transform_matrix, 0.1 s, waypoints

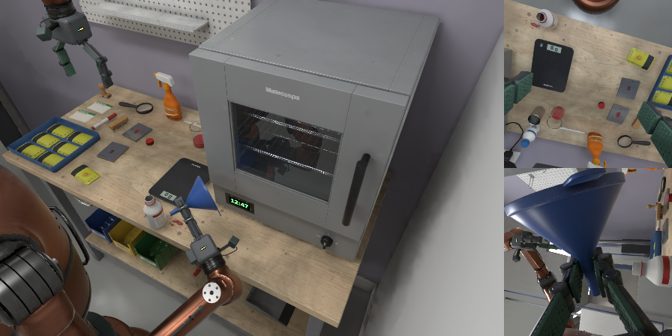R 425 -262 183, 46 82 34, 33 20 -92, 16. L 507 63 465, 0 0 -100, 0 100 0, 138. Camera -12 -759 933, 62 36 -70, 48 -88 -3
right matrix: 0.827 0.329 0.456 0.425 -0.532 0.198 0.823 -0.262 0.180 -0.924 0.339 0.183; gripper: 0.016
left matrix: -1.000 0.000 0.000 0.507 0.000 1.000 0.001 0.063 0.000 0.001 -1.000 0.465; gripper: 0.138

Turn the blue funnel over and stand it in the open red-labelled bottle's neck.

right matrix: 0.645 0.699 0.310 0.425 -0.405 -0.031 0.914 -0.192 0.648 -0.715 0.263 0.198; gripper: 0.000
left matrix: -1.000 0.000 0.000 0.507 0.000 1.000 0.000 0.063 0.000 0.000 -1.000 0.464
